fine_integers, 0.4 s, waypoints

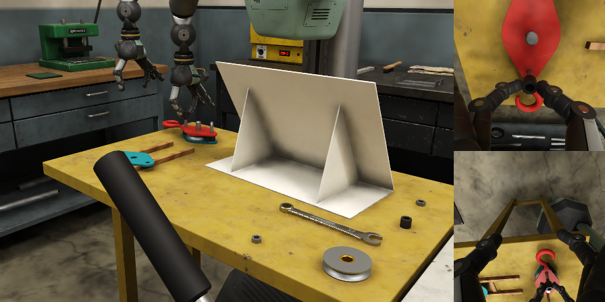R 461 -299 1002, 0 0 -100, -94 -33 0, 72, tips 0 -46 145, 23 103 129, 0 44 147, -23 102 129. L 354 -114 940, 0 0 -100, 95 33 0, 16, tips 0 18 145, 23 -96 135, 0 -16 146, -23 -96 135. Base. Camera 864 1139 1263, -44 -84 -32, -89 46 0
46136,-29888,100224,-25625,18163,-14,7203,0,-4580,14499,2303,10267,12917,0,4393,14663,-2303,10233,12944,35420,-11406,94012,18226,25578,-34,1573,0,1769,14480,2303,-9642,13460,0,-1573,14643,-2303,-9607,13489,0,0,0

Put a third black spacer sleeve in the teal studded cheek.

46122,-29912,100224,-25624,18163,-11,7207,0,-4587,14489,2303,10235,12926,0,4397,14659,-2303,10262,12960,35335,-11431,93283,18232,25571,-48,103,0,1469,14346,2303,-9698,13440,0,-1048,14486,-2303,-9670,13406,4,0,1
